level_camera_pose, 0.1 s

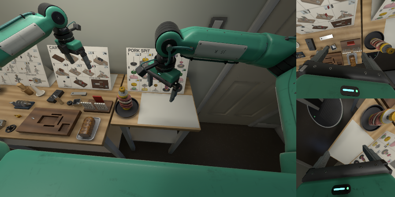R 53 344 311, 0 100 0, -70 0 71, 110. L -357 340 499, 0 100 0, 91 0 -40, 110. Base. Head 5 52. Camera 622, 0 79 62, 100 0 0
R513586328500600500430500571110 L411585375500600500591500460110 B500500500 E500500

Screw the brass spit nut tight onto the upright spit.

done
